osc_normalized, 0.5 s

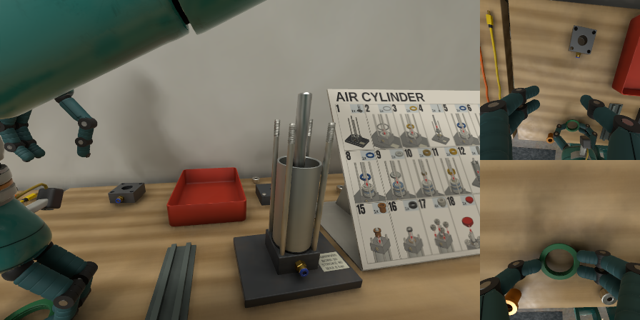R 371 196 9, 0 0 -100, 0 -100 0, 47, tips 0 -34 131, 12 30 131, -12 30 130. L 562 258 161, 0 1 -100, 2 -100 -1, 61, tips 0 40 145, 12 -39 147, -12 -38 146. Base. Head -9 17. Camera 200 -14 241, 94 -14 -30, -15 -99 0

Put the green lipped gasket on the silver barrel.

[-0.001, -0.081, 0.211, 0.000, 0.000, 0.000, 0.50, 0.000, 0.000, 0.000, 0.000, 0.000, 0.000, 0.000, 0.000, 0.000, 0.000, 0.000, 0.000, 0.000, 0.000, 0.000, 0.02, 0.000, 0.000, 0.000, 0.000, 0.000, 0.000, 0.000, 0.000, 0.000, 0.000, 0.000, 0.000, 0.000, 0.000]
